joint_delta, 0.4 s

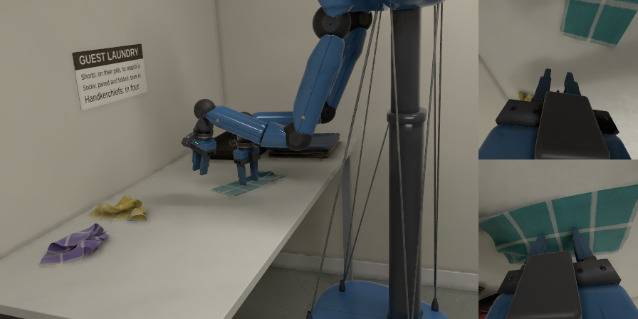R joints -40 19 78 0 -97 -117, 443 85 17, 0 -1 -100, 39 92 -1, 52. L joints 8 13 100 8 -101 -119, 555 254 106, 24 -11 -96, -88 38 -26, 29. Torso joints 728. Base. Camera -262 1768 601, 39 -88 -27, -92 -38 -8

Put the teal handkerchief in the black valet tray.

R500500492500508500500 B500500500
